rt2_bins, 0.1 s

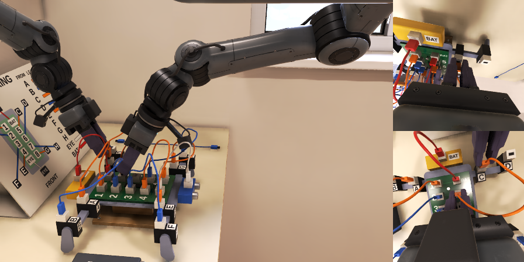R 308 241 102, 7 49 -87, 99 -13 0, 13. L 378 305 111, -7 -48 -87, 99 -14 0, 13. Base. Camera -458 100 504, 92 -2 -38, -2 -100 0

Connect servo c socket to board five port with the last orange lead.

0 129 128 127 128 128 128 254 129 128 127 128 128 128 255 128 128 128
